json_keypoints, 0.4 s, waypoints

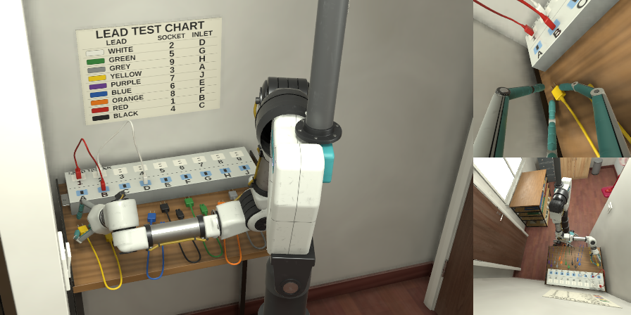R 567 -419 854, 53 -57 -63, -42 46 -78, 36, tips 0 -24 200, 21 12 200, -21 12 200. Base. Camera 132 1085 2116, 0 -83 -56, -100 -2 3
{"arm": {"points": [503.9, -349.9, 928.8, 578.9, -431.9, 875.5, 555.2, -405.9, 831.8], "thumb": [0.0, -24.4, 199.5], "index": [20.9, 12.0, 199.9], "middle": [-21.5, 12.3, 199.9]}, "base": [0.0, 0.0, 0.000]}

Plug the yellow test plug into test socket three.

{"arm": {"points": [506.8, -348.4, 915.6, 578.6, -433.1, 862.2, 555.9, -406.2, 818.5], "index": [21.1, 12.0, 199.9], "middle": [-21.6, 12.3, 199.8]}, "base": [0.1, 0.1, 0.000]}
